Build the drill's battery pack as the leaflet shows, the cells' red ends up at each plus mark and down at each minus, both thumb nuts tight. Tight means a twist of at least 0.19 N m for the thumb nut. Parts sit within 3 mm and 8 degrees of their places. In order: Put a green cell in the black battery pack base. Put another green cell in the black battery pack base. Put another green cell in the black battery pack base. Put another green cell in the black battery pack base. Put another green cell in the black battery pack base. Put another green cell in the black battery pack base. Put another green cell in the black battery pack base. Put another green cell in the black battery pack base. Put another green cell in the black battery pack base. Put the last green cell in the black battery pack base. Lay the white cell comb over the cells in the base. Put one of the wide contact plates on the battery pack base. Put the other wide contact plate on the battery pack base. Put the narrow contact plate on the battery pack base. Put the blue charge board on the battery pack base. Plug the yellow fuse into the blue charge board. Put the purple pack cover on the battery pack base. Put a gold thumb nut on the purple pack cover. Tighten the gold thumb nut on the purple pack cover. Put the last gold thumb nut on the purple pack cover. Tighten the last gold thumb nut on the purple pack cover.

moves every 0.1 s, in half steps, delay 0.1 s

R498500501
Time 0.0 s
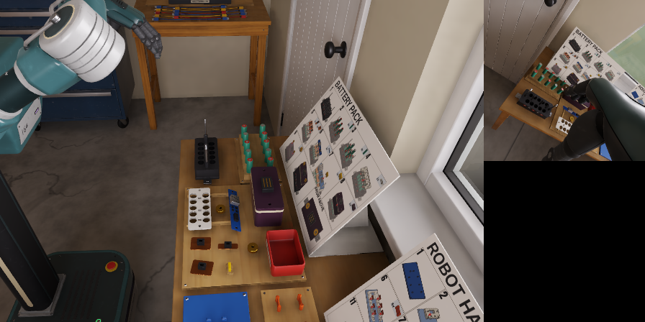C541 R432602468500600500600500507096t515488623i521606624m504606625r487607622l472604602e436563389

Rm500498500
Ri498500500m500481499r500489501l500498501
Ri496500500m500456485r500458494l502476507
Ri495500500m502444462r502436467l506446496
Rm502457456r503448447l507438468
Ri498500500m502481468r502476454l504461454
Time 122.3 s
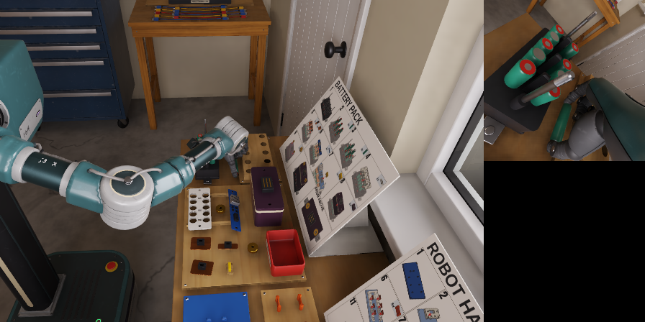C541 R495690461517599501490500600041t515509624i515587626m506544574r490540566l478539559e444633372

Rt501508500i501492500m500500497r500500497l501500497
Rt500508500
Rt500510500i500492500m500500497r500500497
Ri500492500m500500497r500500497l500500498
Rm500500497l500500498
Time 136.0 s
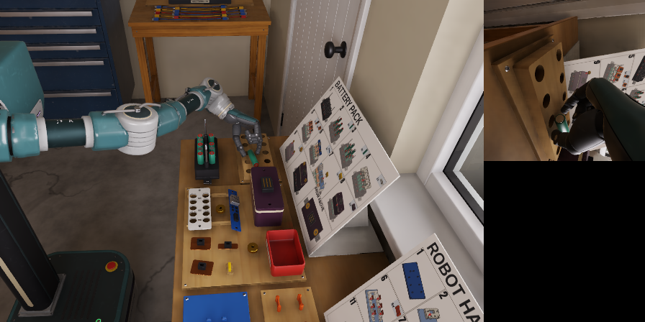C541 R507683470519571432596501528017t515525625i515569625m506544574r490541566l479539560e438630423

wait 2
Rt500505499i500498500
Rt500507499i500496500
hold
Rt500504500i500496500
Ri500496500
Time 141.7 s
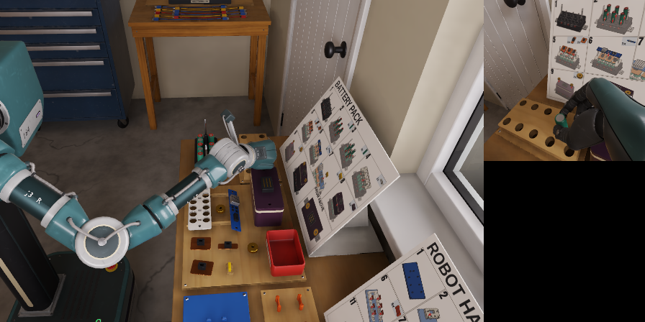C541 R511670454488570570597494523005t515533624i515562625m506544568r490541561l478540555e432653360

hold
R496494501
R495490504
R495482504
R495478504
R493472505
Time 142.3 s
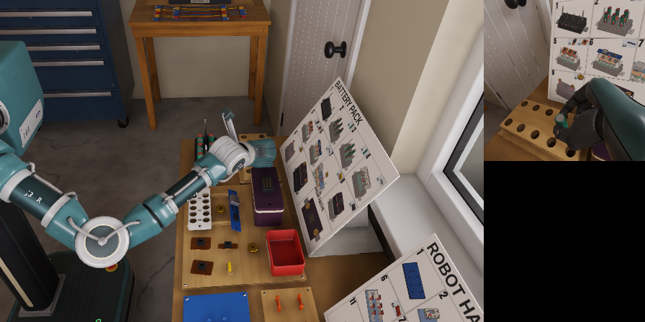C541 R511668454488570570597494523005t515533624i515562625m506544568r490541561l478540555e433652360

R491468505e509482495
R486466507
R481466511
R476472515500496500500
R473480518498492501500
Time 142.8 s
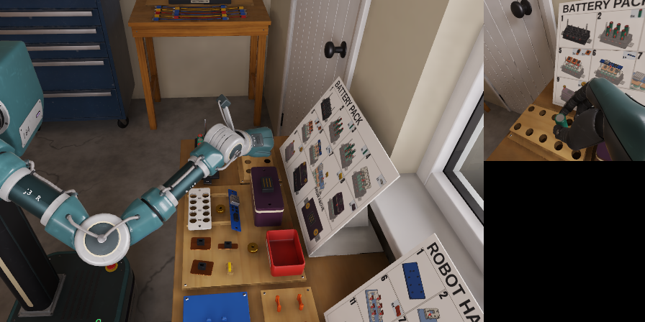C541 R507659456487570570597494523005t515533624i515562625m506544568r490541561l478540555e434649359

R476488517498488501500
R480492516500482500500
R481496513500480500500
R478496514500480500500
R474496518498480501500
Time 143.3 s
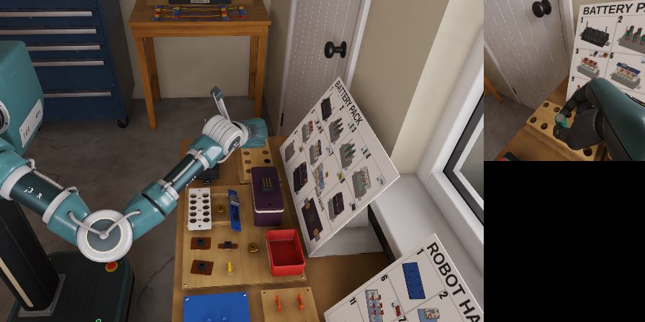C541 R501657460477570567593495537005t515533624i515562625m506544568r490541561l478540555e435648360

R471496521498480501500
R470498522500480500500
R471500521500480500500
R471500521498480501500
R468500522498480501500
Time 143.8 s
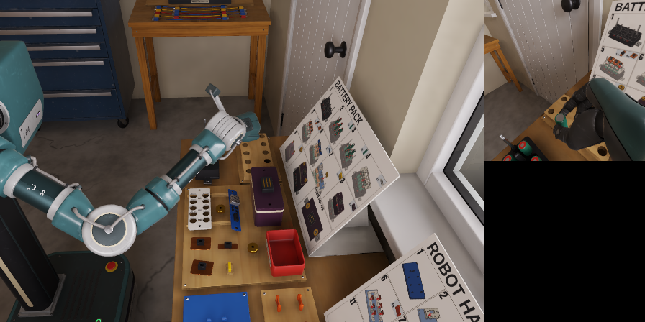C541 R494657465465571561584496554005t515533624i515562625m506544568r490541561l478540555e437648364

R468500522498480501500
R469500520498480501500
R470498522500480500500
R470500522501480502500
R476500517499480503500
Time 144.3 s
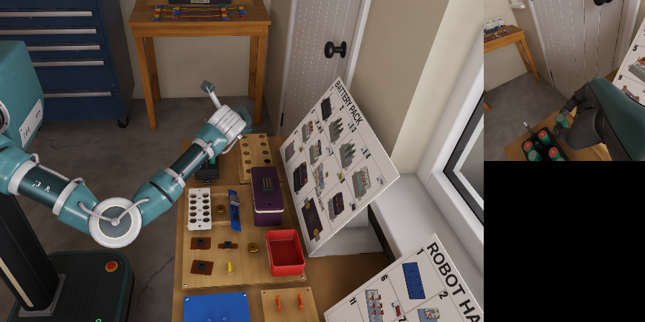C541 R485657470453571553573497569005t515533624i515562625m506544568r490541561l478540555e438648369

R483500512498484501500
R482502509500490500500
R475506507
R479508506
R484508504
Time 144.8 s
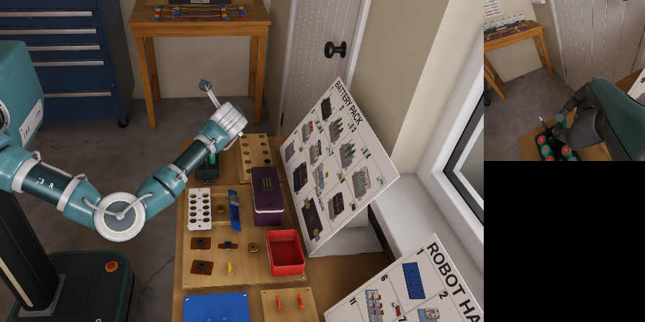C541 R480658472448571547565497576005t515533624i515562625m506544568r490541561l478540555e438649371

R490506502
R492504501
hold
hold
hold
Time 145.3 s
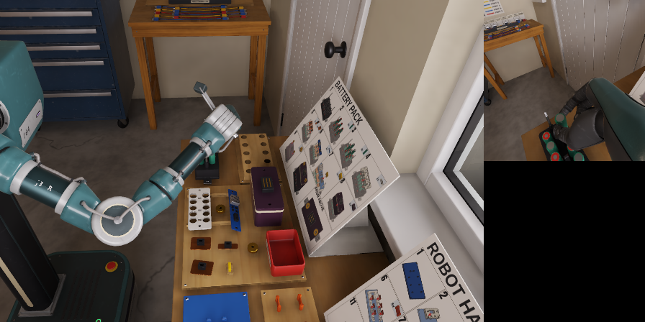C541 R478659472448571548565497576005t515533624i515562625m506544568r490541561l478540555e437650370

hold
R500502500
R498506501
R499510503
R499512503
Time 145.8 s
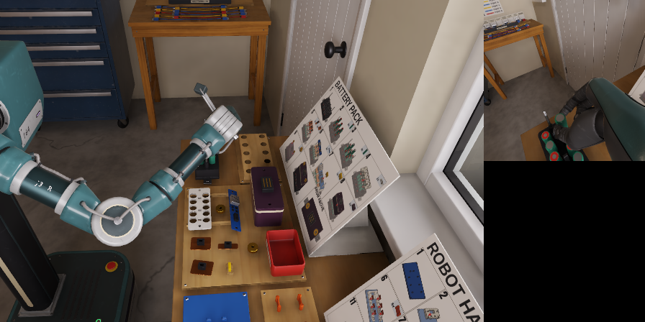C541 R478661472448571548565497576005t515533624i515562625m506544568r490541561l478540555e437650370

R496512501
R496510501
R496510501
R498512501
R498512501
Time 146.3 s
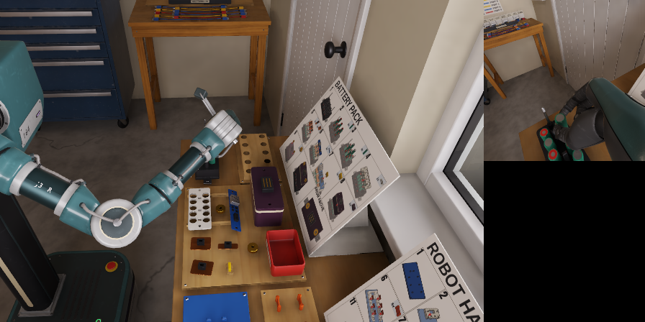C541 R478664472448571548565497576005t515533624i515562625m506544568r490541561l478540555e436652370

R496510501
R497508503
R499510503
R499510503e501498497
R498510501
